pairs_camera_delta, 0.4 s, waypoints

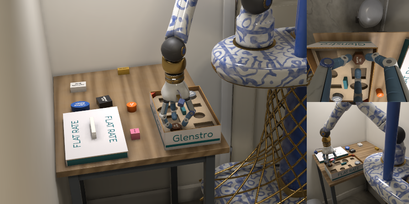R 75 62 1652, 6 87 48, -94 -12 33, 40, tips 0 -25 147, 25 15 146, -26 15 146. Base. Camera 959, -5 -87 -50

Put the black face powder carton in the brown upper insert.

position x=-2 y=-15 z=-8 rotation rx=+0.5 ry=+0.0 rz=+0.0 grip=-1 thumb thumb_x=+0 thumb_y=-2 thumb_z=-1 index index_x=-2 index_y=-1 index_z=+0 middle middle_x=+2 middle_y=-2 middle_z=+0
